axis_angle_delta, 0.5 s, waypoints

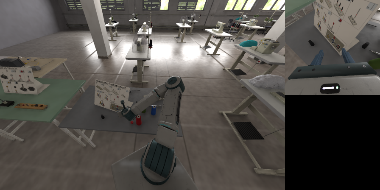R 546 46 174, 77 12 -63, 15 -99 0, 61. Base. Head -27 44. Camera -3 113 867, 64 -33 -70, -46 -89 0

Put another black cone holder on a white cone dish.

position: 8.1 16.6 -8.4; rotation: -0.01 -0.03 1.00 11.7; gripper: 5.6
base: 0.0 0.0 0.0
head: 0.1 0.0
